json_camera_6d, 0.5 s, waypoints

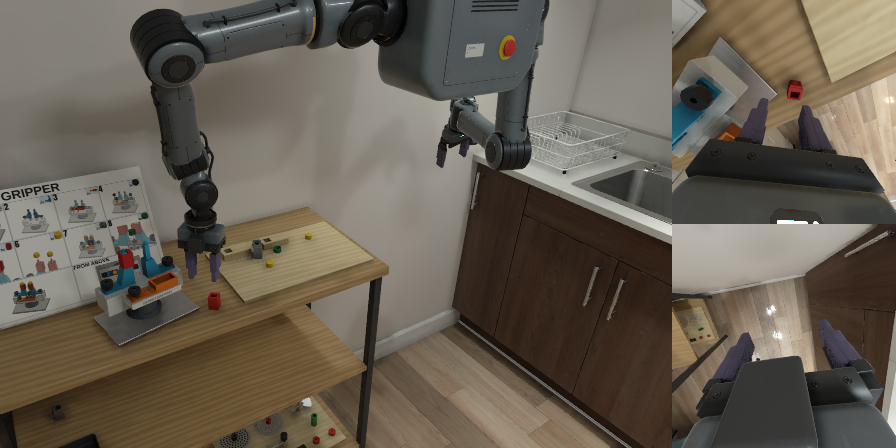R 397 -228 1776, -1 69 72, 83 -40 39, 94. L -307 115 1203, -6 90 44, 99 11 -8, 44. Base. Camera 775, 4 -88 -47
{"right": {"position": [0.397, -0.228, 1.776], "rotation": [-0.562, -0.597, 0.572, 0.827, -0.401, 0.394], "gripper": 0.094}, "left": {"position": [-0.307, 0.115, 1.203], "rotation": [0.124, -0.431, 0.894, 0.990, 0.109, -0.085], "gripper": 0.044}, "base": [0.000, 0.000, 0.000]}

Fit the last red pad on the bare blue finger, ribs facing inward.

{"right": {"position": [0.397, -0.228, 1.775], "rotation": [-0.562, -0.597, 0.573, 0.827, -0.400, 0.394], "gripper": 0.094}, "left": {"position": [-0.290, 0.150, 1.225], "rotation": [0.099, -0.456, 0.884, 0.994, 0.081, -0.069], "gripper": 0.044}, "base": [0.000, 0.000, 0.000]}
